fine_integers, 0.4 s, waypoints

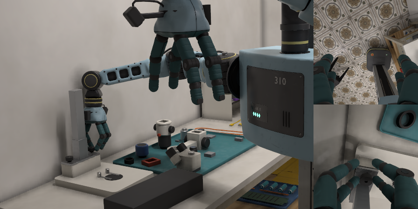R 318 -677 87, 10 9 -99, -66 76 0, 21, tips 18 -19 131, 19 19 131, -19 20 131, -19 -20 131. L 495 237 430, 0 0 -100, 0 -100 0, 112, tips 19 66 131, 19 -66 131, -19 -66 131, -19 66 131. Base. Camera 887 901 567, -45 -87 -20, -88 47 -5
31759,-67737,8694,-10532,28203,745,2110,1849,-1872,13142,1857,1859,13129,-1857,2026,13125,-1857,-1953,13119,49463,23667,42968,-31406,2,40,11170,1856,6610,13104,1857,-6612,13102,-1857,-6611,13103,-1857,6613,13101,0,0,0

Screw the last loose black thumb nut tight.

31216,-66728,8836,-2231,29963,170,181,1849,-830,12846,1857,463,12633,-1857,614,12667,-1857,-545,12664,49422,23713,43025,-31421,4,13,11170,1856,6610,13104,1857,-6612,13102,-1857,-6611,13103,-1857,6613,13101,9,0,4
